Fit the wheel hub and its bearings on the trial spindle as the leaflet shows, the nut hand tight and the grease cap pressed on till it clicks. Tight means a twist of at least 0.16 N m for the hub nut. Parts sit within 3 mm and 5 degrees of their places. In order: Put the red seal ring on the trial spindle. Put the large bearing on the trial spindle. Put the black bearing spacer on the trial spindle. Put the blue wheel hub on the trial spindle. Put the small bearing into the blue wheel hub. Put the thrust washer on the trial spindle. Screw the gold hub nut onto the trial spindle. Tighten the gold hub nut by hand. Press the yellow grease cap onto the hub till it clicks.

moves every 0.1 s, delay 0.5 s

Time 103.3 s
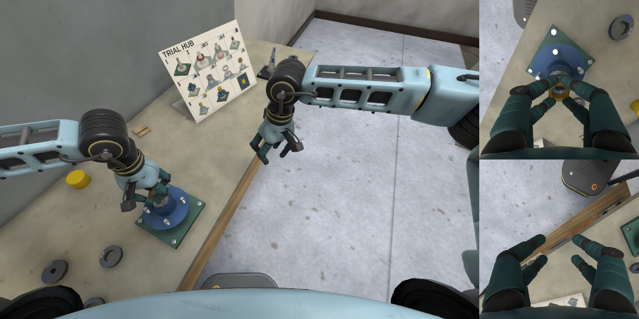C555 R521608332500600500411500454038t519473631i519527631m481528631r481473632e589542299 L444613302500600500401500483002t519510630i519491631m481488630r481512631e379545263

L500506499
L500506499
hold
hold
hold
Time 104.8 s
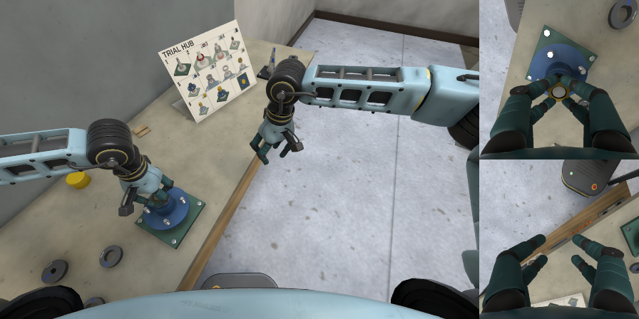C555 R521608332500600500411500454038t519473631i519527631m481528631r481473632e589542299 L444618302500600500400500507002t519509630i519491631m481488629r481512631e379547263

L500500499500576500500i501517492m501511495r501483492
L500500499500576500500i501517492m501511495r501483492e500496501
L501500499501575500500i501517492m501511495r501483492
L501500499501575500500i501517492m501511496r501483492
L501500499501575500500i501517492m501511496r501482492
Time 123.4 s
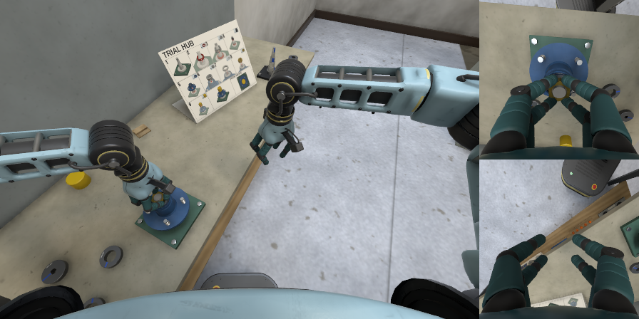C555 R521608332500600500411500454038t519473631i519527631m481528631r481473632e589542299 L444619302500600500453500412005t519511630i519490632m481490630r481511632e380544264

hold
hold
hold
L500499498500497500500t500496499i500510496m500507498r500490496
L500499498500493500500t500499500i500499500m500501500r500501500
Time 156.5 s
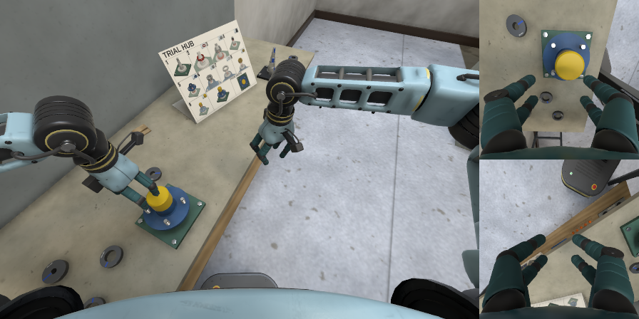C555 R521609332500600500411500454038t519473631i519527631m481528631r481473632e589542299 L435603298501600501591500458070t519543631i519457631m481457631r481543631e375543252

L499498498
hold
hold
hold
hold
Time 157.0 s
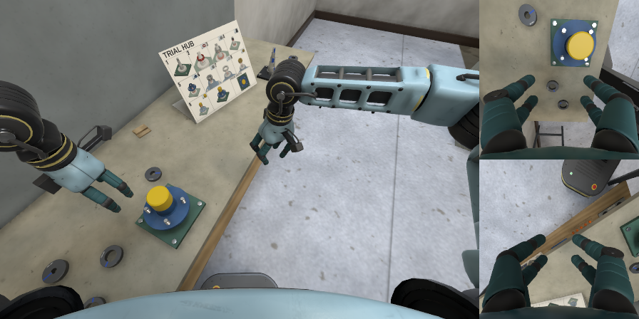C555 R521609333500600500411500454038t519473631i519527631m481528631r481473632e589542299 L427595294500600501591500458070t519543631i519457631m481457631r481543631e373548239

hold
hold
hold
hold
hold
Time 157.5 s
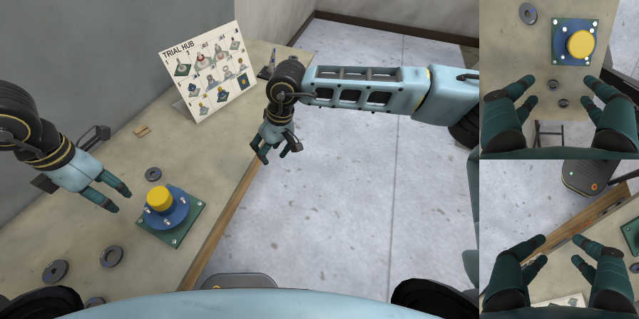C555 R521609332500600500411500454038t519473631i519527631m481528631r481473632e589542299 L426594293500600501591500458070t519543631i519457631m481457631r481543631e373548239

hold
hold
hold
hold
hold
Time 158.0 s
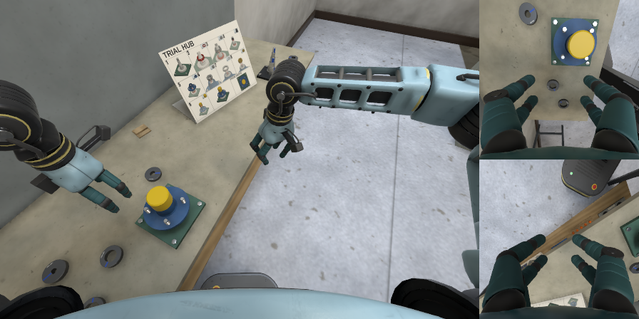C555 R521609332500600500411500454038t519473631i519527631m481528631r481473632e589542299 L426594293500600501591500458070t519543631i519457631m481457631r481543631e373548239

done
